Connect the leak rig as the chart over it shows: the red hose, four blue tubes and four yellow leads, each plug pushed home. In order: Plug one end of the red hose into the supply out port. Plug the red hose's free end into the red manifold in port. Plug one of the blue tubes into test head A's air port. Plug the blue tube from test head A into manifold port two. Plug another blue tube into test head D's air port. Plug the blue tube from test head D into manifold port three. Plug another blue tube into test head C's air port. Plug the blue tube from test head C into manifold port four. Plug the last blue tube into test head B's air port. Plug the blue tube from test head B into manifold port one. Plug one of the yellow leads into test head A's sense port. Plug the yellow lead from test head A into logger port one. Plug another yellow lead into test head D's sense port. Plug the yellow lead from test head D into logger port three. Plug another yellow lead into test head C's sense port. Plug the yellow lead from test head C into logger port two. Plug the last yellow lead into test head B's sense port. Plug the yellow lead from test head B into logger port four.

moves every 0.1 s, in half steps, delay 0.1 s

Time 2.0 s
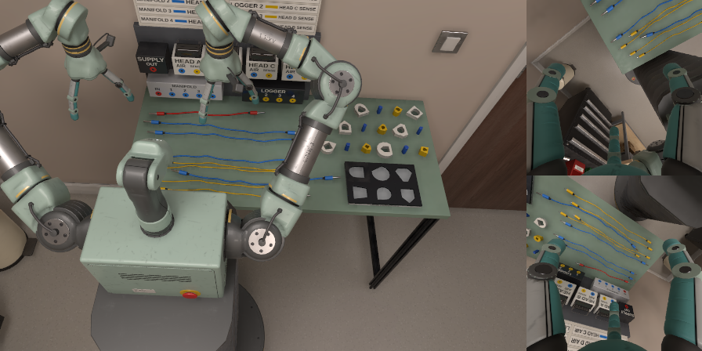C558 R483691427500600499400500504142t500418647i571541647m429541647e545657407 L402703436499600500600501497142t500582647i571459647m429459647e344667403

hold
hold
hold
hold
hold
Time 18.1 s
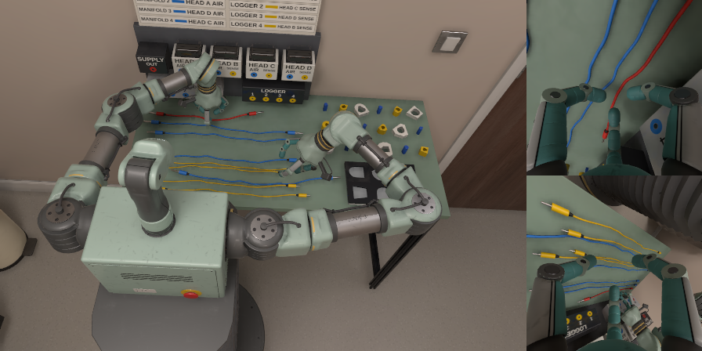C558 R530757422446584501416446504059t500463646i532519647m468519647e598711360 L465781488501600506415497553029t500527633i518490633m482490633e411723438

Lt500495500
Lt500493500
L498500498
L495518509500502500500t500499498i497502498m503502498
L494538517500504500500t500499500i500501500m500501500
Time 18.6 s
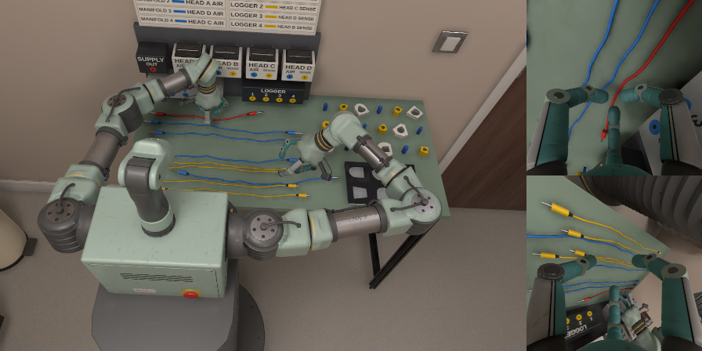C558 R530757422446584501416446504059t500463646i532519647m468519647e598711360 L465781488501600506415497552020t500518633i515491633m485491633e411723438

L492548521500506502500i501500500m499500500
L494546519502506500500i501499501m499499501
L493538513502504500500
L495530507502504500500
L496516502
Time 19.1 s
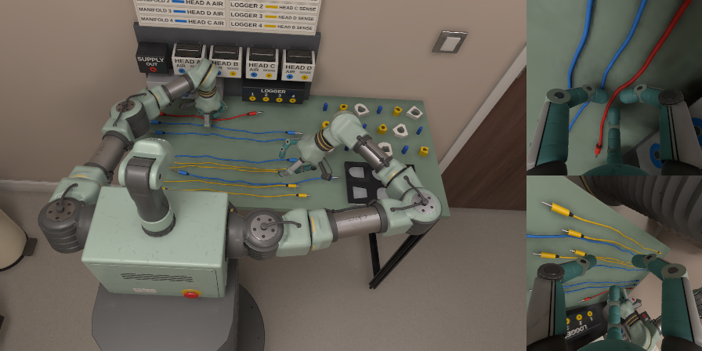C558 R530757422446584501416446504059t500463646i532519647m468519647e598711360 L464791493501600506417497555019t500518633i515491633m485491633e416727437

hold
L496502498
Lt500495500i497502500m504502500
Li496502500m504503500
R498498498 Lt500495500m504503500
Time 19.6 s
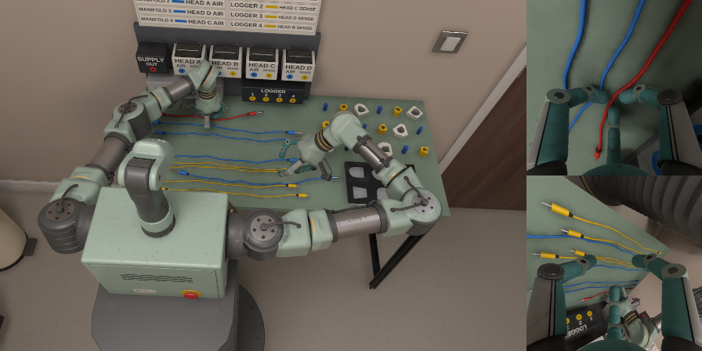C558 R530757422446584501416446504059t500463646i532519647m468519647e598711360 L464792493501600507417497556016t500515633i514492632m487492633e417728436

Lt500495500i497502501m505503500
Lt500495500i497502501m505503500
Lt500495500i497502501m505503500
Lt500495500i496502501m505503500
Lt500495499i500500501m505503499
